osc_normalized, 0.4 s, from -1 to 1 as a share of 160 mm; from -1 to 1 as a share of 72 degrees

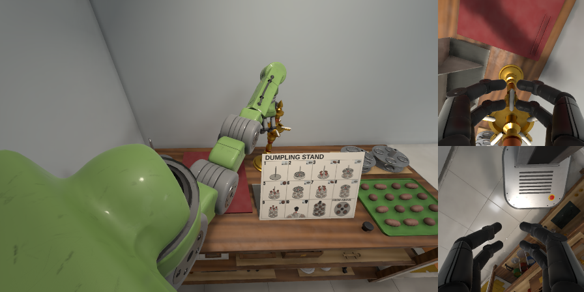R 192 -177 711, 0 0 -100, 0 100 0, 29, tips 18 -23 147, 18 23 146, -18 23 146, -18 -23 147. L 657 434 1069, 0 0 -100, 37 93 0, 14, tips 18 16 131, 18 -15 130, -18 -15 130, -18 15 131. Base. Head 50 42. Camera 87 65 1552, 48 57 -67, 77 -64 0

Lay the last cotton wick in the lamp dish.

[0.000, 0.000, 0.000, 0.000, 0.000, 0.000, 0.53, 0.000, 0.000, 0.000, 0.000, 0.000, 0.000, 0.000, 0.000, 0.000, 0.000, 0.000, 0.000, -0.005, 0.002, 0.097, -0.003, -0.002, -0.007, 0.76, 0.000, 0.000, 0.000, 0.000, 0.000, 0.000, 0.000, 0.000, 0.000, 0.000, 0.000, 0.000, 0.000, 0.000, 0.000, 0.000, 0.000]
